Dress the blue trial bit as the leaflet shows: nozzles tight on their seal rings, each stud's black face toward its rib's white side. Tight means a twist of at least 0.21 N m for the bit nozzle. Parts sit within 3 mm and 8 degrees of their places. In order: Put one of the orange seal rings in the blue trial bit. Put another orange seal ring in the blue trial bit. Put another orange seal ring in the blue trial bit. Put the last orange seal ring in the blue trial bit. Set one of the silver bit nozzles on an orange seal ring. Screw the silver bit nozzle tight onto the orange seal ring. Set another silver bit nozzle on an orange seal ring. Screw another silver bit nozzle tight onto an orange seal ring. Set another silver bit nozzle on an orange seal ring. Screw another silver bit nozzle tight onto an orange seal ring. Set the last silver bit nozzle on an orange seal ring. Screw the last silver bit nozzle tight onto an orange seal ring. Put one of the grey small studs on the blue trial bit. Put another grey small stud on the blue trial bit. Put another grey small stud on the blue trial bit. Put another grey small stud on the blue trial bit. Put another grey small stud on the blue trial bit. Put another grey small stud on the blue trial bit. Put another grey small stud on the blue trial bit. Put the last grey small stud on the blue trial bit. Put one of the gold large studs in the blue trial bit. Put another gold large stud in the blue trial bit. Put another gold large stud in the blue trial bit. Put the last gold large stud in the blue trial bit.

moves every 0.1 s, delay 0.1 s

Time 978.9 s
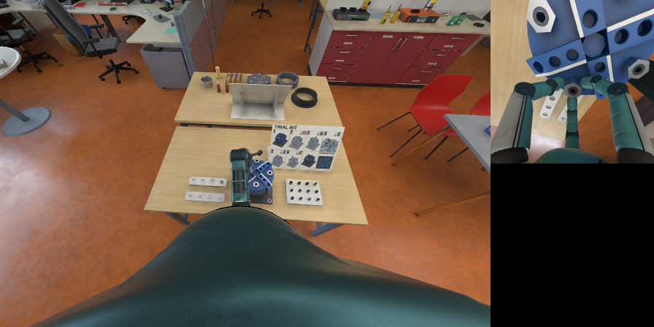C558 R500690361500600500484500401030t500477652i521512653m481511653e500642278

Rt500499500i499500500
Rt500505497i492495496m508495496
Rt500510496i485492493m514492493
R500500500500502500500t500509497i488493495m512493494
R500500501500506500500t500509496i487492494m513492493
R500499501500511500500t500509496m514492493
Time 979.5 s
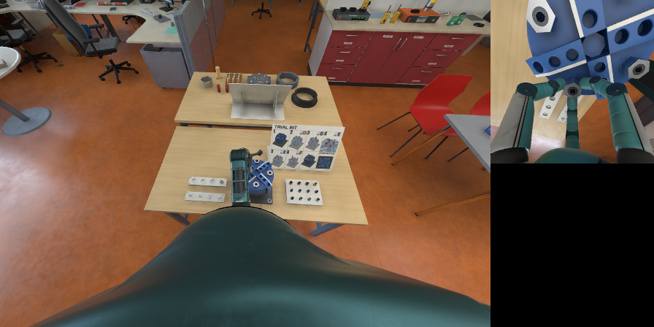C558 R500690361500600500482500402026t500479652i519511652m482510652e500642278

R500499501500516500500i486492494
R500499501500519500500i486492493
R500499500500520500500t500510496i485491493m515491492
R500499500500520500500t500511495i484491492m516490491
R500500500500521500500t500512495i483490491m518490491
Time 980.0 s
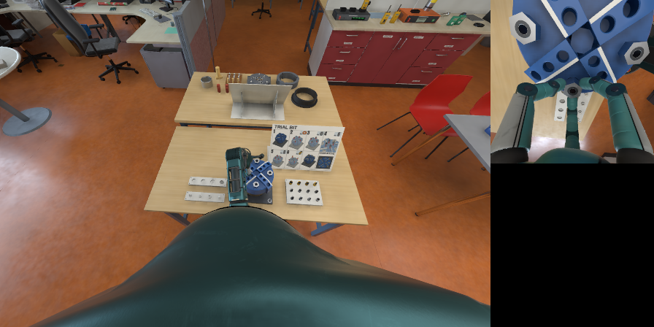C558 R500690361500600500454500411025t500479652i519511652m482510652e498641280

R500500500500521500500m518490490
R500500500500520500500t500513494i482490490
R500500500500520500500
R500500499500520500500
R500500499500520500500
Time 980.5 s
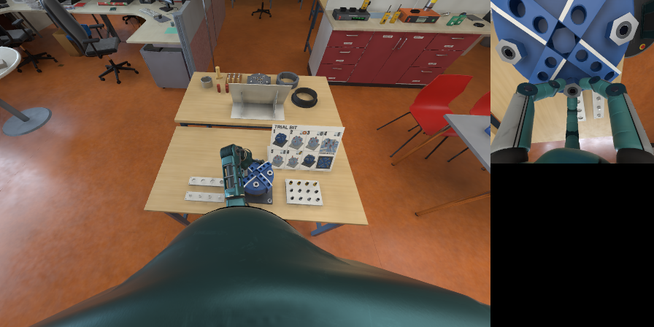C558 R500691361499600500426500433025t500480651i519511652m483510652e496639284

R500500499499520500500
R500500499499520500500
R500500499500520500500
R500500500500520499500
R500499500499521500500
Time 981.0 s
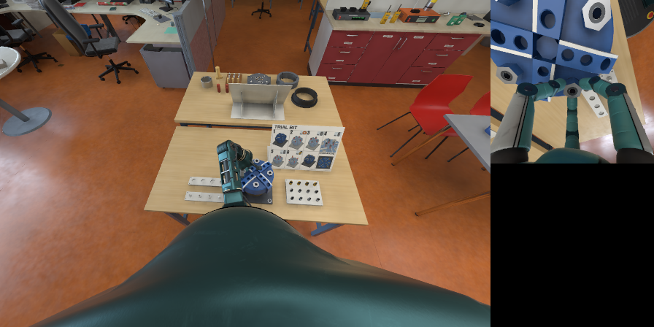C558 R500691361500600501407500464025t500480651i519511652m483510652e494636289

R500499500499521500500
R500499500500520500500
R500499500500520500500
R500499500500520500500
R500500500500520500500
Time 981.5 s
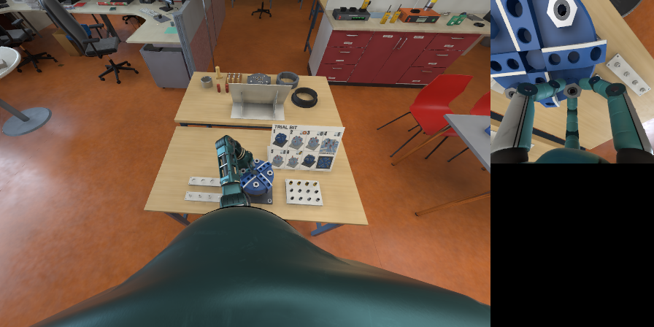C558 R500691361500600500400500499025t500480651i519511652m483510652e493632296

R500499499500520500500
R500499499500519500500
R500500500499515500500
R500500500499511500500
R499500500500508500500
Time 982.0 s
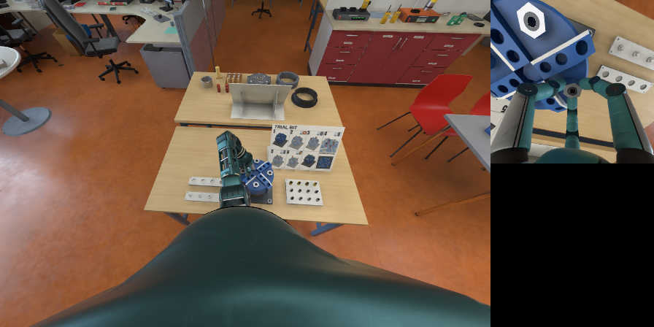C558 R500691361500600500405500530025t500480651i519511652m483510652e493628301

R499500500500505500500
hold
hold
R500499500t500510496i487493494m513492493
R500497500500499501500t500503499i495497498m505497498
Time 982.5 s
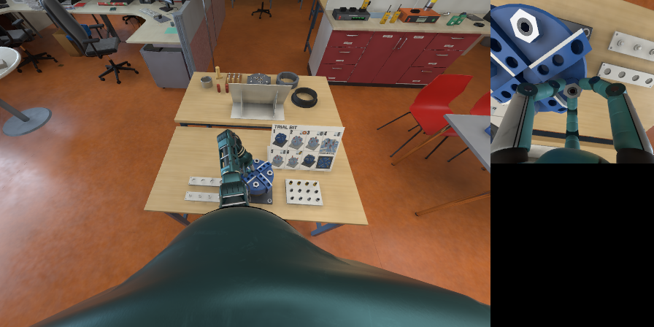C558 R500691361500600500407500536025t500480651i519511652m483510652e493628302

R500495500500495500500t500499500i501500500m499500500
R499494500500490500500t500499500
R499495500500485500500t500499500i501501500m499501500
R500498500500482500500t500498500i502501500m498501500
R500500500500480500500t500497499i503502500m497502500
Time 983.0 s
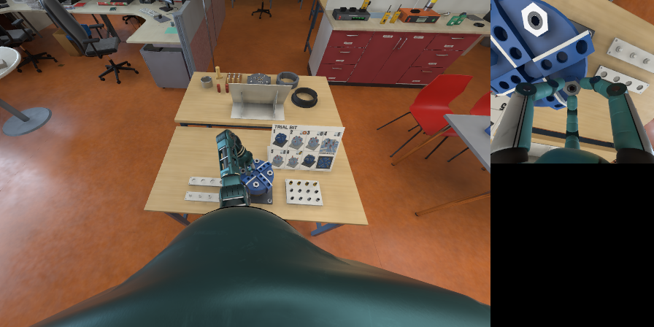C558 R500689361500600500401500517029t500477652i521512652m481511652e493630299

R500501500500480500500m496502500
R500501500501480500500t500497500m496502500
R500501500501481500500t500498501i501501500
R500500500500481500500
R500499500500481500500
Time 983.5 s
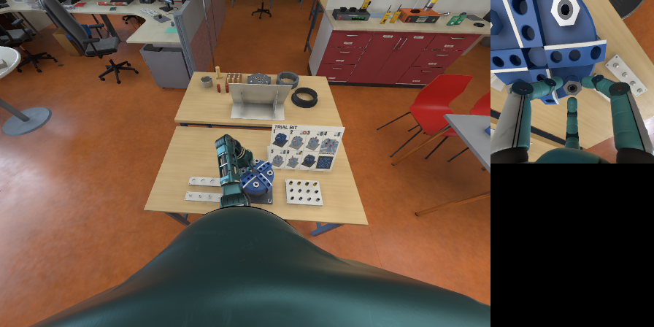C558 R500689361500600500401500486037t500473652i523513652m477514652e494634294

R500499499500480500500
R501500499500480500500
R501499499500481500500
R501499499501481500500
R500500500501481500500t500499500
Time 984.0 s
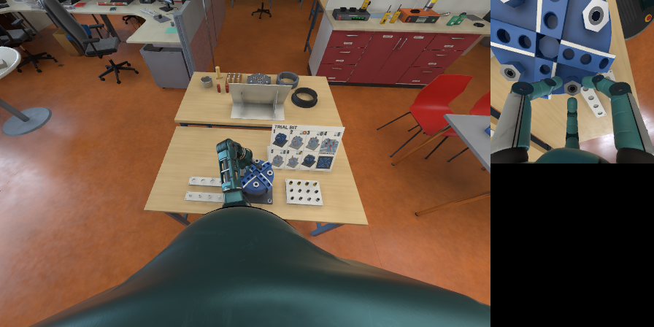C558 R500688361500600500414500450038t500473652i523514652m476514652e495638287

R500500500500480500500
R500500500500481500500
R500500499500481500500
R499500500500481500500
R499500500500480500500
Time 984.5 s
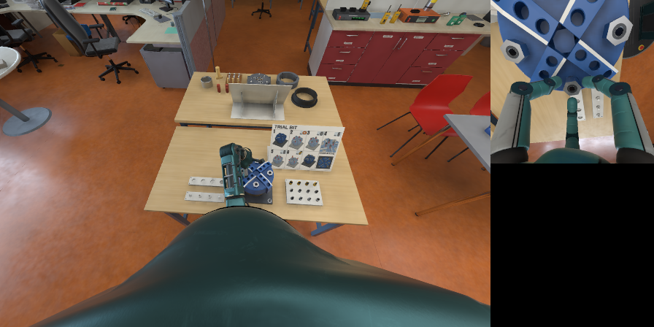C558 R500688361500600500433500425039t500472652i524514652m476514652e497639283

R500500500500480501500
R501500500500481501500
R501501500501481500500
R501502500501482500500
R499504500500486500500
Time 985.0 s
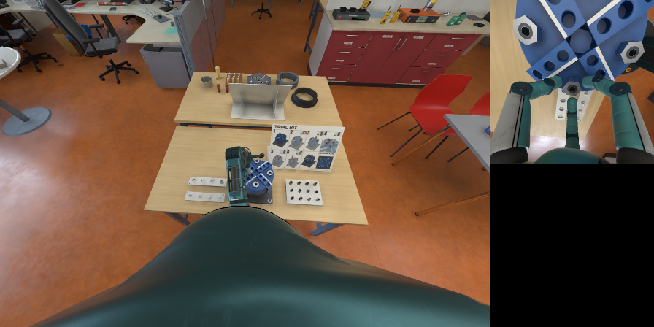C558 R500689361500600500466500406039t500472652i524514652m476514652e499641279

R499504500500491500500
R499504500500494500500
R500503500500496501500
hold
hold
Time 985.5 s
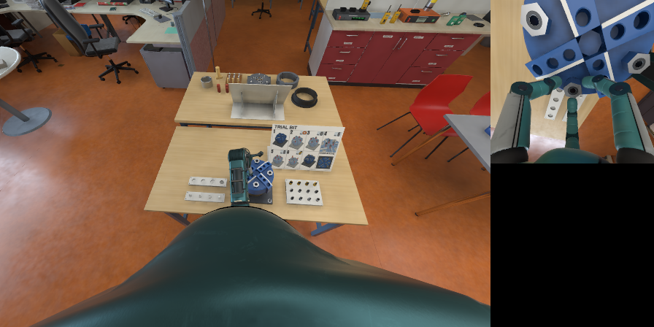C558 R500691361500600500476500403038t500472652i523514652m476514652e500642278

hold
Rt500505500i497498500m504498500
hold
Rt500505500i497498500m504498500
Rt500505500i497498500m504498500
Rt500505500i496498500m504498500
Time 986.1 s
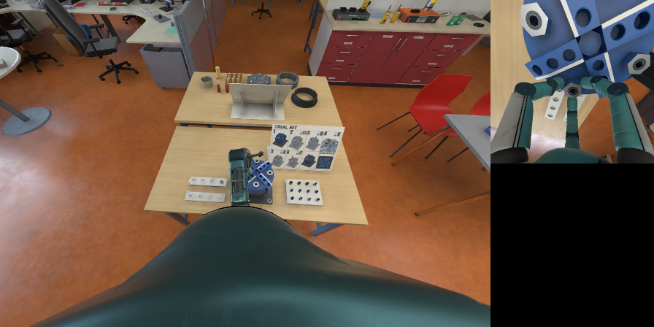C558 R500691361500600500476500403031t500477652i521512652m480512652e500642278

Rt500499500i501500500m504498500
R500500500500502500500t500504498i496498498m504498498
R500500500500506500500t500510495i489493494m511494494
R500500500500511500500t500512495i486492493m513493493
R500499500500515500500
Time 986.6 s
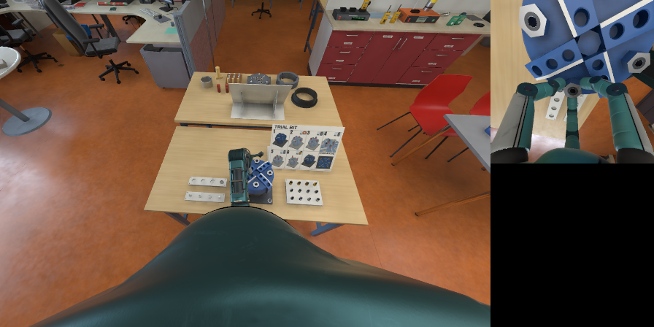C558 R500691361500600500471500404025t500479652i519511652m483510652e499641278

R500499500500518500500i488493495
R500499500500519499500
R500499500500519499500
R500499499500519500500
R500499499500519500500
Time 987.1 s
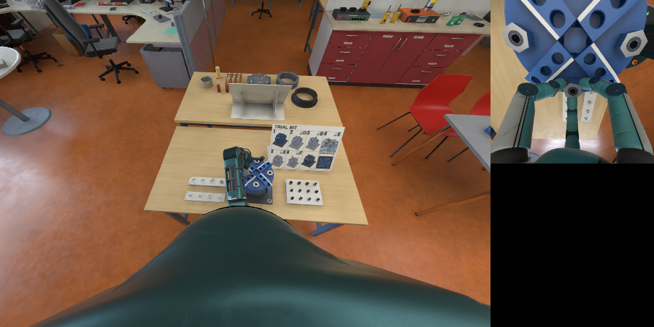C558 R500691361500600500442500418024t500480652i519511652m483510652e497640281

R500499500500520500500
R500499500500520500500
R500499500500519500500
R499499500499519500500
R499499500499519500500
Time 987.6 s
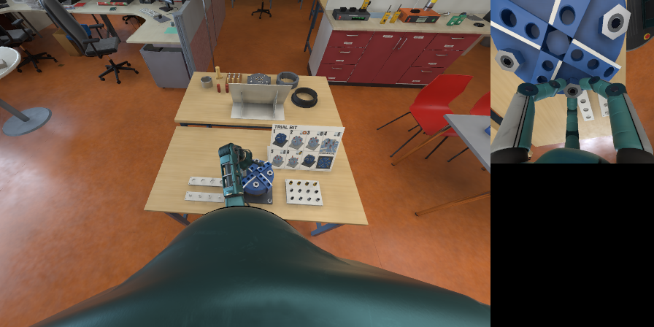C558 R500691361500600500418500443024t500480652i519511652m483510652e496638286

R499499500500519500500
R499499499500519500500t500511495i486492493m513492493
R499499499500519500500i487492494
R500499499500519500500t500512495i486491493m514492493
R500499499500519500500t500514494i484490491m516490491
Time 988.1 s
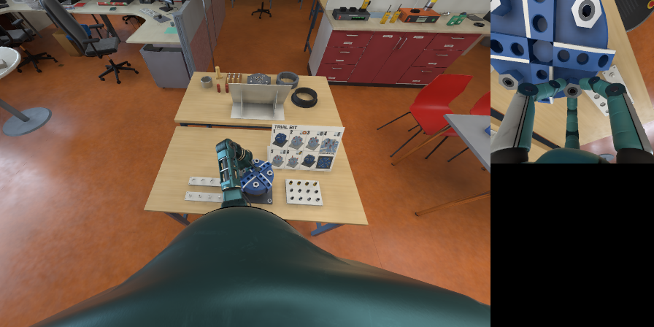C558 R500691361500600500404500470024t500480652i518511652m483510652e494636290

R500499500500519500500i483490490m517490490
R500499500499519500500t500509496i489493494m512493494
R500499500500519500500
R500499500500520500500
R500499500500520500500i489493494
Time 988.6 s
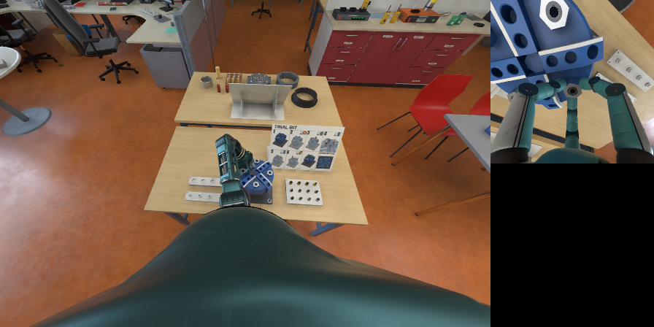C558 R500691361500600501400500507024t500480652i518511652m483510652e493631297

R500499500499518500500
R500499500500514500500
R500499500500510500500
R500499500500507501500
R500499500500505501500
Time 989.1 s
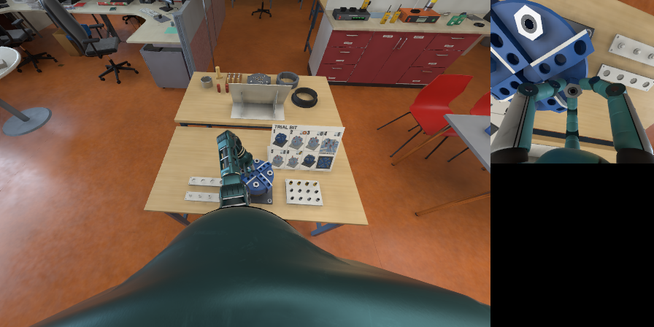C558 R500691361500600500406500533024t500480652i518511651m483510652e493628301

hold
hold
hold
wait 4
R499497500t500505498i494496497m506496497
R499496500500499500500t500501500i499500500m501500500
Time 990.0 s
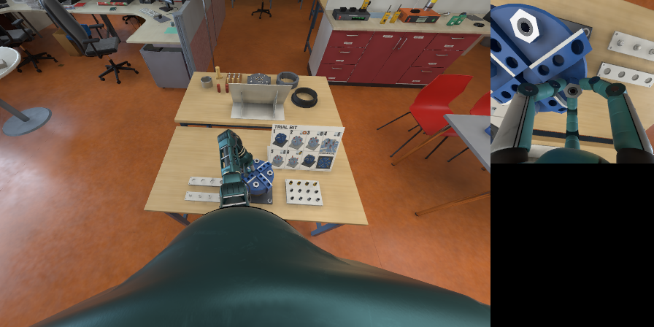C558 R500691361500600500407500536024t500480652i519511652m483510652e493628302

R499494500500495500500t500499500i501500500m499500500
R500493500500491500500t500499500i501501500m499501500
R500495500500486500500t500499499i502501499m498501499
R500498500500483500500t500498499i502501499m497501499
R500500500500481500500t500497499i503502500m497502500
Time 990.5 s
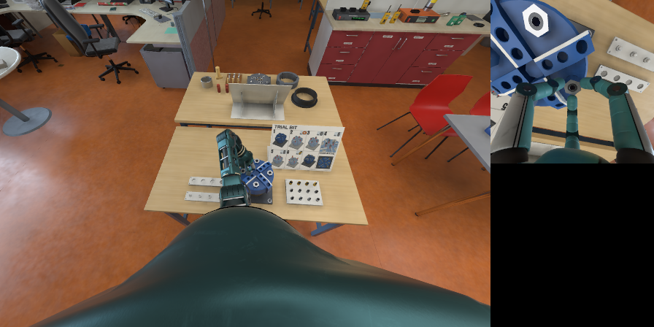C558 R500688361500600500402500521029t500477652i521512651m481511652e493629300

R500501499500481500500t500497500i502501501m496502501
R500501500500481500500t500497501
R500500499500481499500i501501501m498501501
R500500500500480500500m498501500
R500500500500480500500
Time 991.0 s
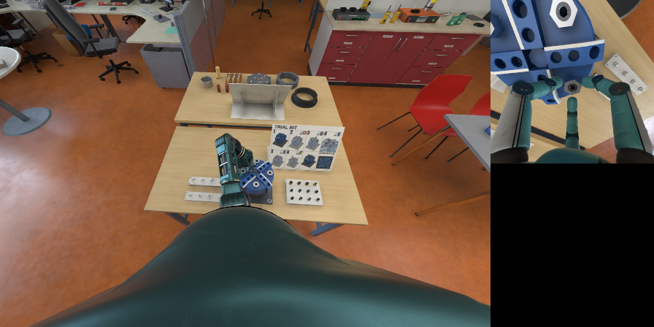C558 R500688361500600499401500484037t500473653i524514652m477513652e494634293

R500500501501481500500
R500500500501482500500
R500500499500481500500
R500501499500481500500
R500500500500481500500
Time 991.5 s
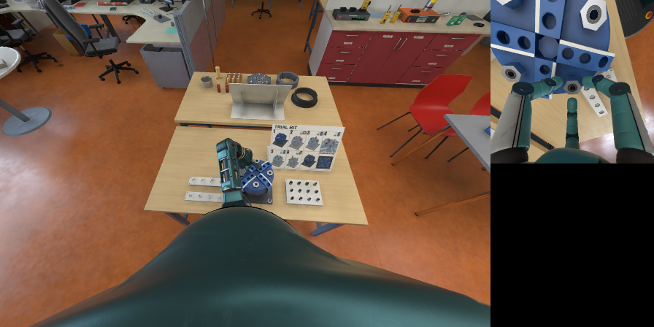C558 R500688361500600500412500452038t500473653i524514653m476514652e495637288

R500500500500481500500
R500500500501481500500
R500500500501481500500
R500500500500481501500
R501499500500481501500
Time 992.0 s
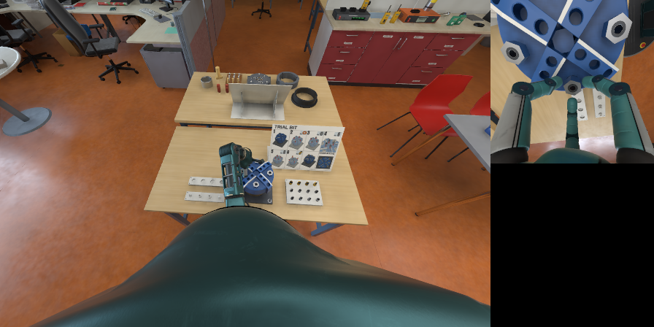C558 R500688361500600500431500428038t500473653i524514653m476514652e496639283

R501500499500481500500
R500500500500481500500
R499501500500481500500
R500500500500481500500
R500501500500482500500
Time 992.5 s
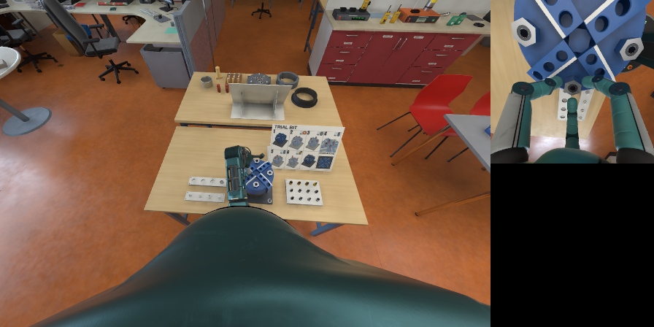C558 R500688361500600500462500407038t500473653i524514653m476514652e499641280

R500502500500483500500
R500504499501486501500
R500504500501491501500
R500503500500495500500
R500502501500496500500
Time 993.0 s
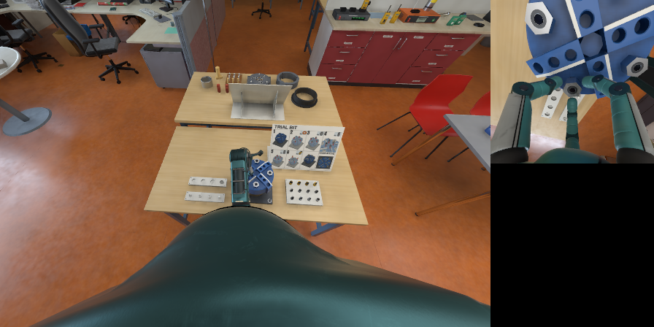C558 R500690361500600500483500402038t500473653i524514653m476514652e500642278

hold
hold
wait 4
R500501499
hold
hold
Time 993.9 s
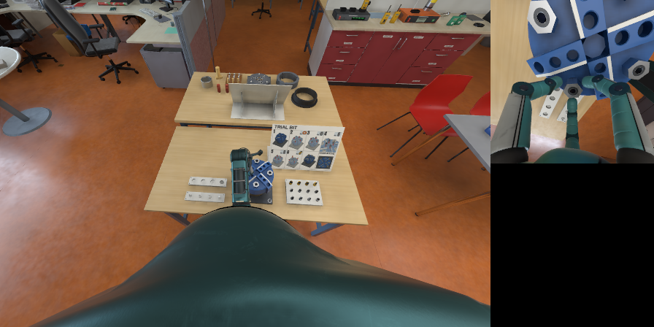C558 R500690361500600500485500401038t500473653i523513652m476514652e500642278

R500500500
Ri501501500
Rt500505500i496498500m504498500
hold
Rt500506500i496498500
Rt500505500i496497500m504498500
Rt500505500i496498500m504498500
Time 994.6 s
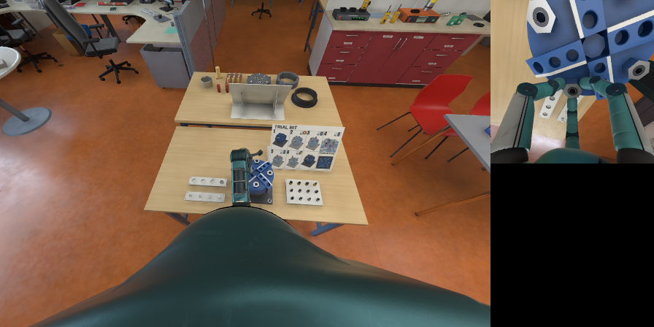C558 R500691361500600500485500401028t500479653i519511653m480512652e500642278

Rt500501500i498499500
R500500500500502500500t500502499m501500500
R500500500500506500500t500508497i491495496m507496497
R500500500500511500500t500514494i484491492m514492493
R500500500500516500500t500517491i480488488m519489489
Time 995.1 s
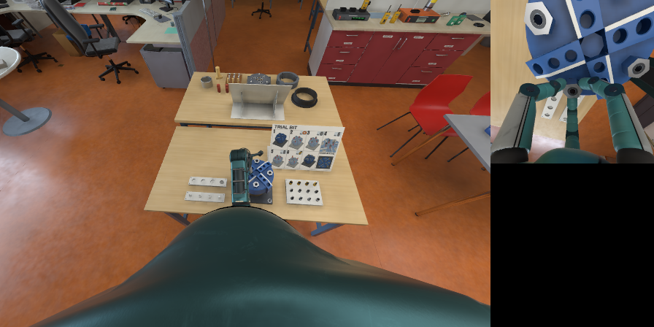C558 R500691361500600500477500403023t500481653i518510653m482510652e500642278

R500500500500519500500t500516492
R500500500500521500500i481489489
R500499500500521500500
R500500500499520500500
R500500500499520500500
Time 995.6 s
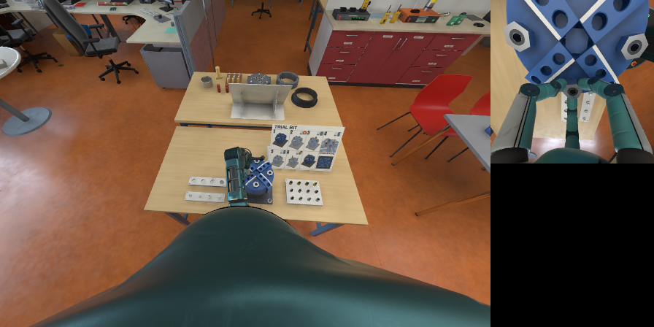C558 R500691361499600500447500415022t500482652i517510652m483510652e498641280

R499500500500520499500
R499500500500520499500
R499500500500520500500
R499500500500520500500
R499500500500520500500
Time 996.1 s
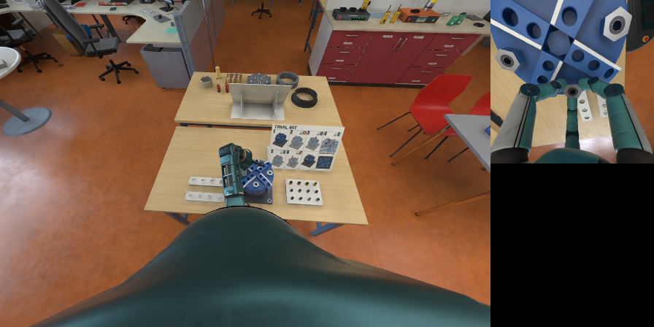C558 R500691361500600500419500441022t500482652i517510652m483510652e496638285

R499500500500521500500
R499500500500521500500
R499500500499520500500
R499500500499520500500
R499500500500520500500
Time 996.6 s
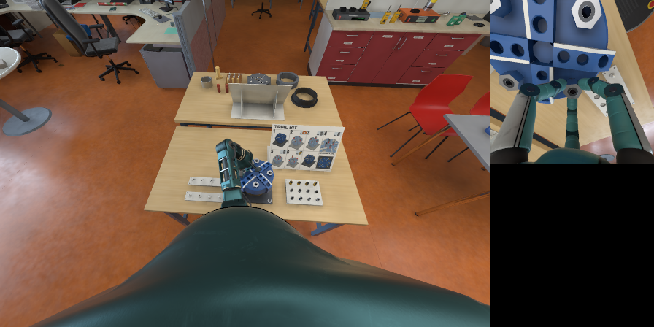C558 R500691361500600500403500474022t500482652i517510652m483510652e494635291

R499500500500520500500
R499500500500520501500
R499500500500520501500
R499500500500520500500
R499500500499520500500
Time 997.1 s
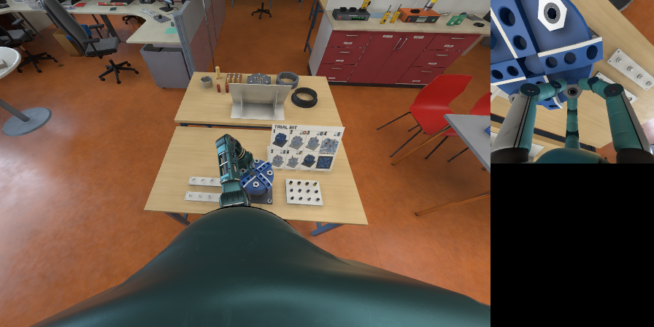C558 R500691361500600501400500510022t500482652i517510652m483510652e493632297

R499500500499519500500
R499500500500516501500
R499500500500512501500
R499500500500508500500
R499500500500504500500t500513494i484491491m515491492
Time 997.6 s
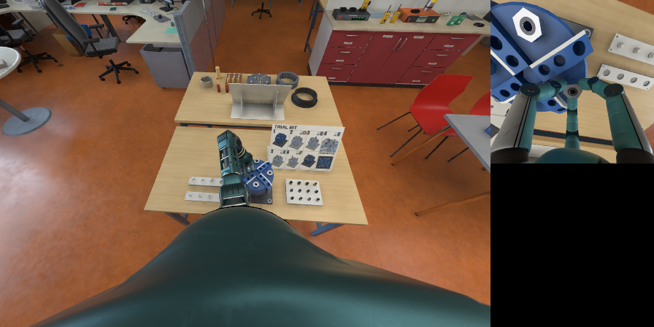C558 R500691361500600500406500534022t500482652i517510652m483510652e493629301

Rt500515493i482489490m517490491
Ri481489489m518490490
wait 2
R499498500t500508497i490494496m509495496
R499497501t500501500i499500500m501500500
R499495501500496500500t500499500i501500500m499500500
R499493500500491500500t500499499i501501499m499501499
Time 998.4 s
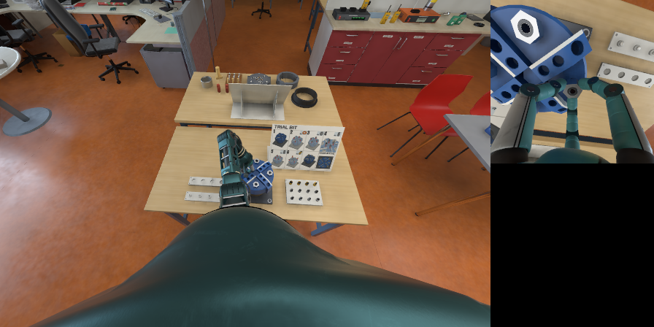C558 R500690360500600500406500535025t500480653i518511653m482511652e493628301

R500495499500486500500t500499499i501501499m498501499
R500498499500483500500t500498499i502501499m497502500
R500500500500481500500t500493499i505503500m495503500
R500500500500480500500t500494500m496502501
R501500500500481500500
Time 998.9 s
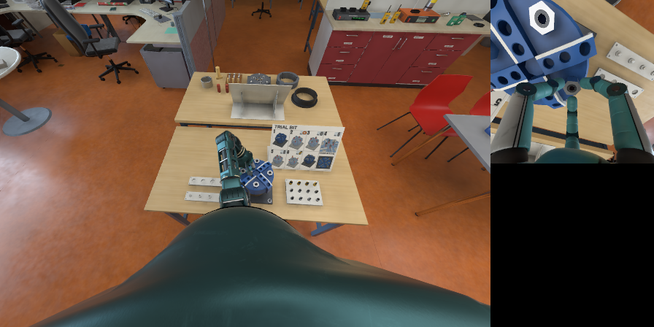C558 R500689361500600500400500508035t500474652i522513652m478513652e493632296

R501500500500481500500
R500500500501481500500
R499501500501481500500
R499501500500481500500
R500500500500481500500
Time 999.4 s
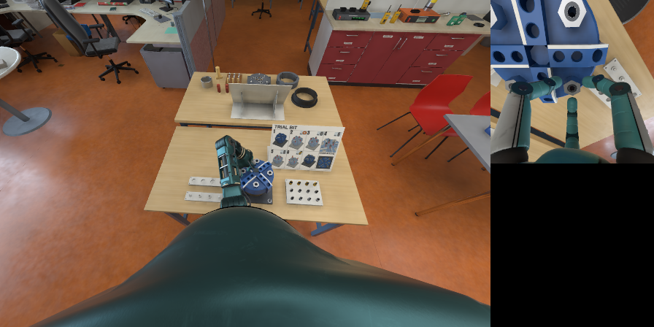C558 R500689361500600500403500478039t500472652i524514652m476514652e494635292

R501500499500481500500
R501500499500481500500
R500500500500480500500
R500500500501480500500
R500500500501481500500
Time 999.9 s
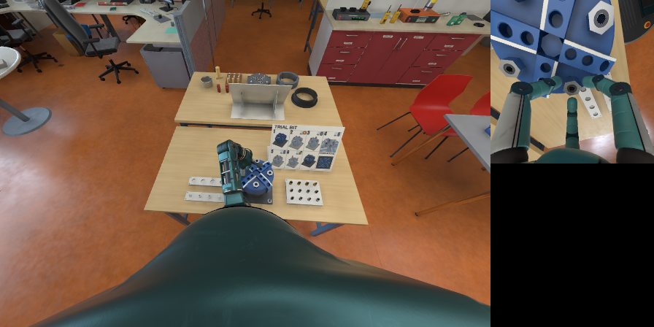C558 R500689361500600500418500443039t500472652i524514652m476514652e496638285

R500500500500481500500
R499500500500481500500
R500500500500481500500
R500501500500481500500
R500500501500481501500
